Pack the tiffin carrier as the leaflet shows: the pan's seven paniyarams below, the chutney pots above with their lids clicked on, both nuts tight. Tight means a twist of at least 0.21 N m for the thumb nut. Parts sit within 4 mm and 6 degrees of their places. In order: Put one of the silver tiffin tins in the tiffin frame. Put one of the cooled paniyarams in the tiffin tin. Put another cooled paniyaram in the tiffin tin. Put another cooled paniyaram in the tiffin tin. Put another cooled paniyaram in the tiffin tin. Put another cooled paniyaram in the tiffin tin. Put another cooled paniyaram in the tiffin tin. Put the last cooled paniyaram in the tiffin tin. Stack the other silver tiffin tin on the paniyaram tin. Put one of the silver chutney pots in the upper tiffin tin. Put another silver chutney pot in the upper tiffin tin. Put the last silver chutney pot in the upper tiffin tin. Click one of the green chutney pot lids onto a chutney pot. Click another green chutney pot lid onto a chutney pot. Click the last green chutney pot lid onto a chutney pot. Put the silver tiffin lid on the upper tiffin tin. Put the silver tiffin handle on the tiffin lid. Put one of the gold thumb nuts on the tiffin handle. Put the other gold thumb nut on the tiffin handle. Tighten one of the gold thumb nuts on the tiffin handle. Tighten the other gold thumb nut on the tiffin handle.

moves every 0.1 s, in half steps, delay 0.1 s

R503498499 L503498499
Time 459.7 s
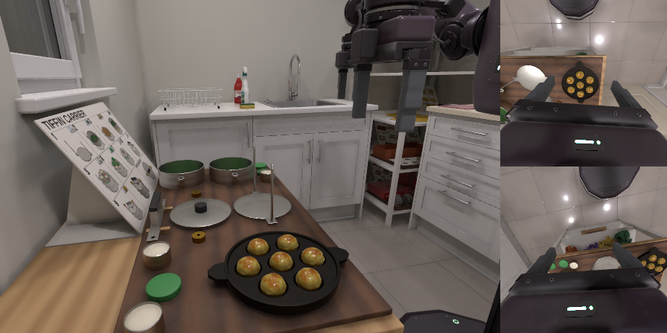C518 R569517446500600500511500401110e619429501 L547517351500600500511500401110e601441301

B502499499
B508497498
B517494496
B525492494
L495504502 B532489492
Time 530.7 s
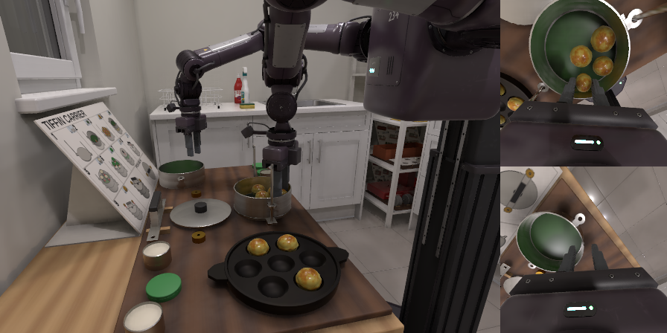C518 R451563477500600500542500591030e520468495 L518571408501600500549500587031e517467343

hold
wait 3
L502498496
L503498495
hold
hold
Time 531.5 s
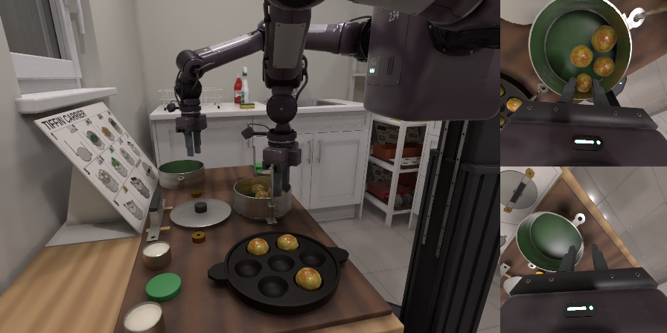C518 R451563477500600500542500591030e520468495 L518572407500600500549500587031e517466343

L501500498
hold
L500500500
L499504502
L499506502
L500504500
L501502498500500500515
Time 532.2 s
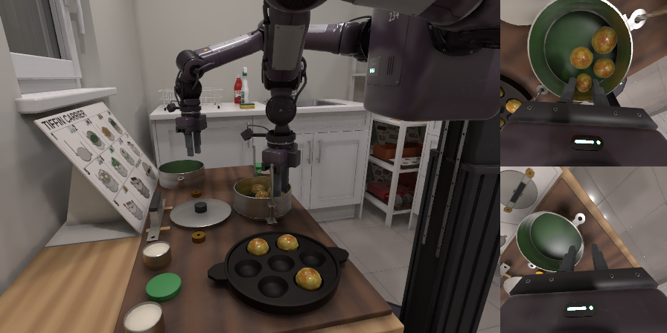C518 R451563477500600500542500591030e520468495 L518573408500600500549500587031e517467344

L503500499500500500509
hold
hold
hold
hold
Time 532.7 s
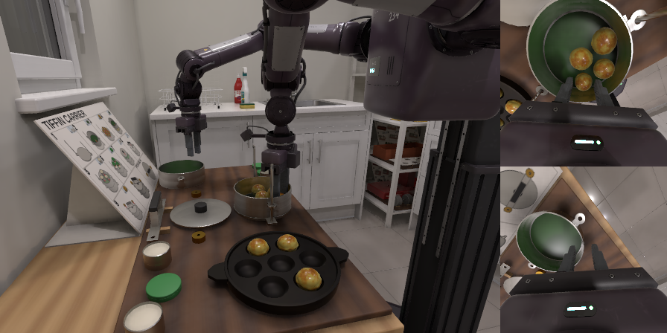C518 R451563477500600500542500591030e520468495 L518573408500600500549500587040e517467344

L501490498
L501474498
L503460499
L503454499
L504456497
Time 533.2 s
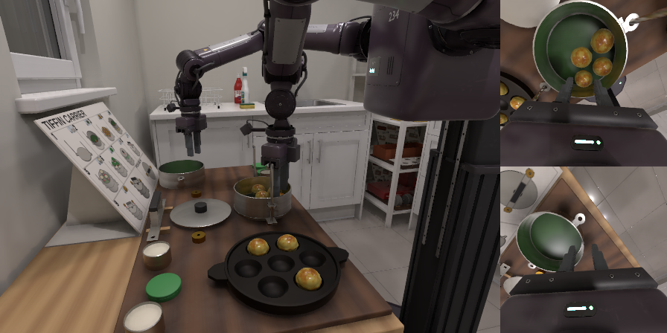C518 R451563477500600500542500591030e520468495 L517569408500600500549500587040e517464343

L502462496
L504460488500496500500
L509450478500488500500
L515454467500478500505
L519470454500472500500e519480454
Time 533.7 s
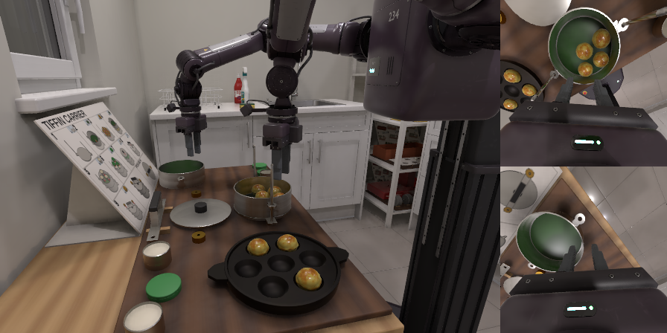C518 R451563478500600500542500591030e520468495 L518556406500600500545500589040e520458338

L518486453500472500500e520474461
L515498463500476500500e516480473
L513504462500476500500e514496469
L511508449500468500500e519508451
L505510429500456500500
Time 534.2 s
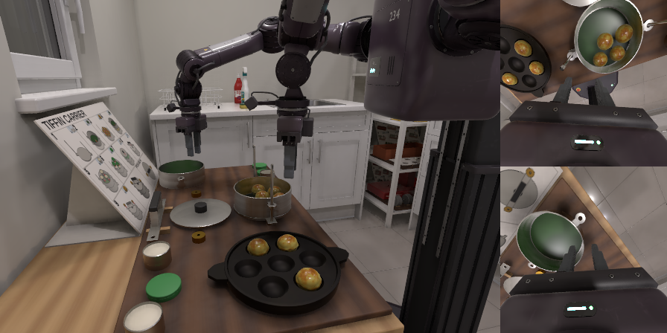C518 R451563477500600500542500591030e520468495 L522552395500600500521500598045e525453327

L496512408500444500500
L485514398500438500500
L482514400498440499500
L481518418498448499500
L486526441500462500500e533518463
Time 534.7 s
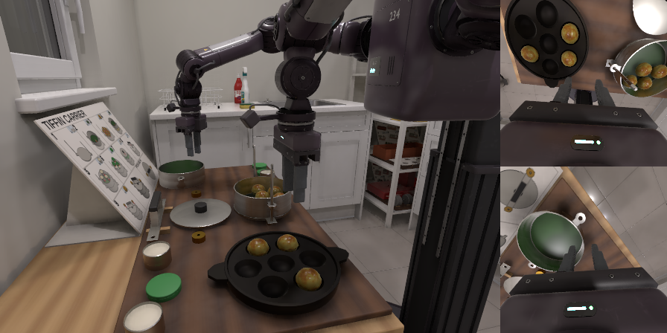C518 R451563477500600500542500591030e520468495 L520556371500600500470500595045e538459305

L491530461499476502500e517518480
L496528482499488502500e502524492
L500522496
hold
hold
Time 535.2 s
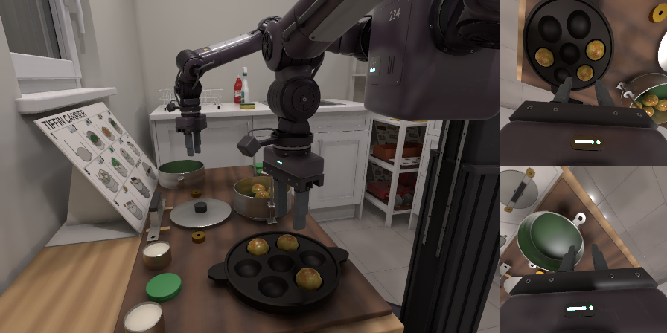C518 R451563477500600500542500591030e520468495 L517563361500600500451500587045e543464299

L502498501
hold
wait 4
L501514503
L500528504
L500540504
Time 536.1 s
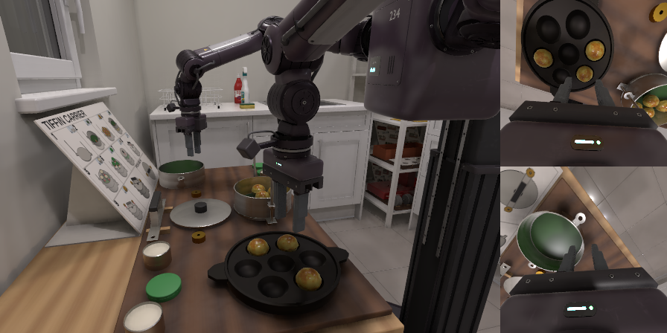C518 R451563477500600500542500591030e520468495 L517565361500600500451500587045e542465299

L501544503
L502536501
L502524501
hold
L503502499
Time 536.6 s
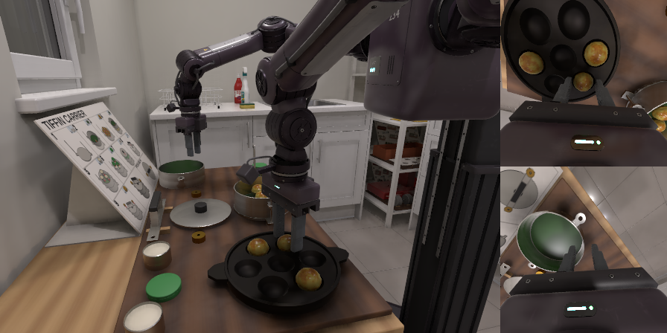C518 R451563477500600500542500591030e520468495 L517575362500600500451500587045e539470301

L504502500500500500497
hold
hold
L503502499498500499496
L503502499498500499508
hold
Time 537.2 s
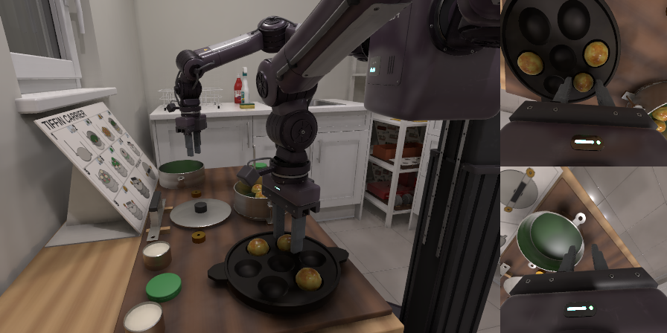C518 R451563477500600500542500591030e520468495 L517575362500600501451499587045e539470301

L502500501500500500497
hold
hold
hold
hold
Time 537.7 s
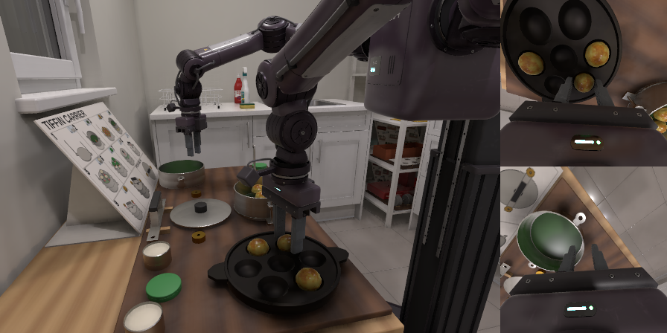C518 R451563477500600500542500591030e520468495 L517575362500600500451500587042e539470301

L502500501500500500497
hold
hold
L502500501500500500497
hold
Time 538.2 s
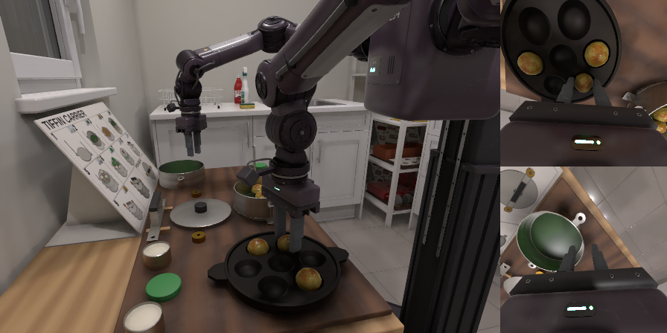C518 R451563477500600500542500591030e520468495 L517575362500600500451500587036e539470301

hold
L502500501500500500497
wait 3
L503500499500500500497
L503500499500500500496
L503500499500500500508
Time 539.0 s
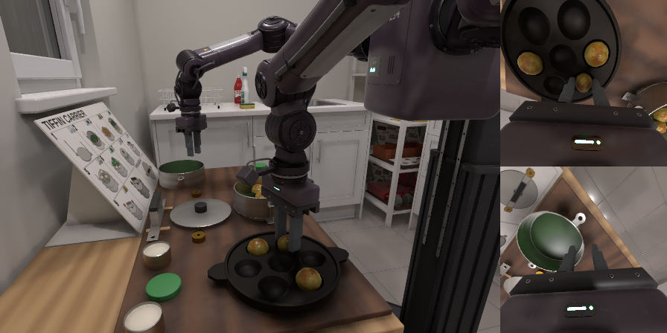C518 R451563477500600500542500591030e520468495 L517575362500600500451500587032e539470301

L502500501499500502508
hold
L502500501500500500500
hold
hold
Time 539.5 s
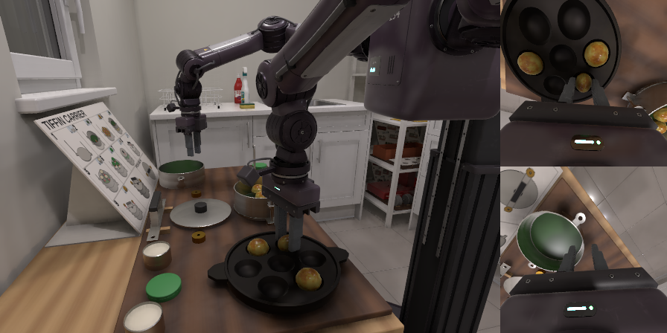C518 R451563477500600500542500591030e520468495 L517575362500600500451500587031e538470301

hold
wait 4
L503482499
L503460499
L502434501
L501416503e514460494
